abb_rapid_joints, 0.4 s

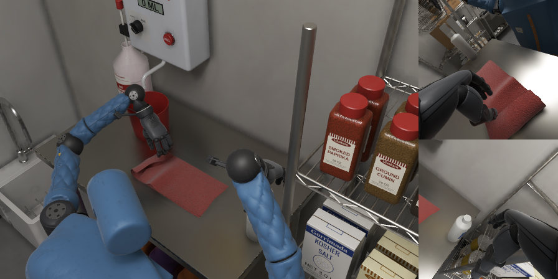R joints 161 49 -79 92 -74 115 -131, 415 -275 1266, 0 0 -100, 100 0 0, 96, tips 17 -13 122, 29 106 124, 6 107 125, -18 107 121. L joints 105 52 -63 85 120 -98 -53, 543 272 995, 0 1 -100, 10 99 1, 31, tips 17 -23 123, 26 -70 125, 6 -70 124, -15 -70 121. Torso joints 193. Camera -200 -662 2116, 55 49 -68, 64 -77 -4
T_ROB_R: MoveAbsJ [161.3,48.5,-79.0,92.2,-73.9,115.3,-131.3], vmax, fine, tool0;
T_ROB_R: g_MoveTo 96.0;
T_ROB_R: Set_thumb [16.8,-12.7,121.9];
T_ROB_R: Set_index [29.1,105.9,123.5];
T_ROB_R: Set_middle [5.6,107.0,124.6];
T_ROB_R: Set_ring [-18.0,106.8,121.1];
T_ROB_L: MoveAbsJ [105.1,51.9,-63.0,84.7,120.3,-98.1,-52.9], vmax, fine, tool0;
T_ROB_L: g_MoveTo 30.6;
T_ROB_L: Set_thumb [17.0,-23.1,123.2];
T_ROB_L: Set_index [25.6,-70.0,124.7];
T_ROB_L: Set_middle [5.6,-70.3,124.4];
T_ROB_L: Set_ring [-14.7,-70.2,121.1];
Set_torso [193.4];

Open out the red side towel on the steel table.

T_ROB_L: MoveAbsJ [106.0,53.4,-62.9,89.2,118.7,-95.3,-45.2], vmax, fine, tool0;
T_ROB_L: g_MoveTo 30.8;
T_ROB_L: Set_thumb [17.0,-22.9,123.7];
T_ROB_L: Set_index [25.8,-70.4,124.4];
T_ROB_L: Set_middle [5.6,-70.7,124.4];
T_ROB_L: Set_ring [-15.1,-69.8,121.4];
